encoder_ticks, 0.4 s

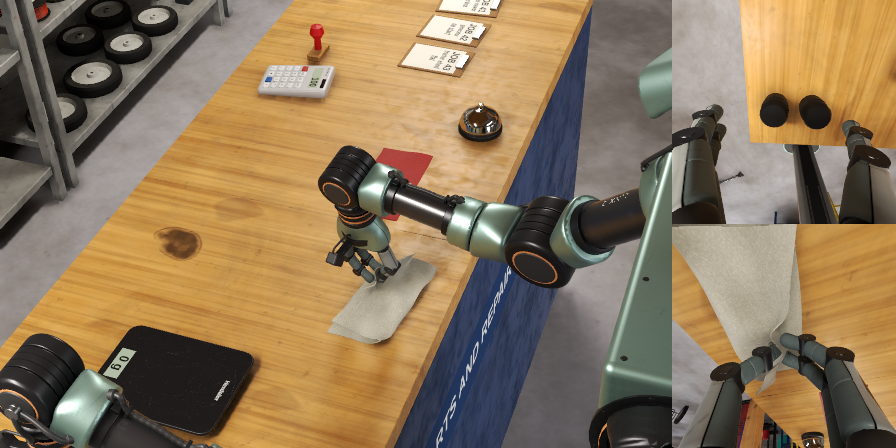R joints 36 18 57 1 -95 4, 576 -446 959, -6 -22 -97, 97 -25 0, 0, tips 0 -10 146, 12 4 143, -12 4 144. L joints 57 0 59 0 -116 90, 656 237 1150, 0 0 -100, 0 -100 0, 126, tips 0 75 145, 12 -74 147, -12 -74 147. Torso joints 874. Camera 65 800 2182, 32 -70 -64, -93 -37 -6
2458,2249,2700,2062,963,2089,0,0,-10,146,12,4,143,-12,4,144,2698,2048,2718,2047,729,3072,126,0,75,145,12,-74,147,-12,-74,147,874

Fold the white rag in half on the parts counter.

2461,2245,2694,2055,965,2055,0,0,-9,146,12,3,143,-12,2,143,2699,2048,2718,2047,729,3072,126,0,75,145,12,-74,147,-12,-74,147,874
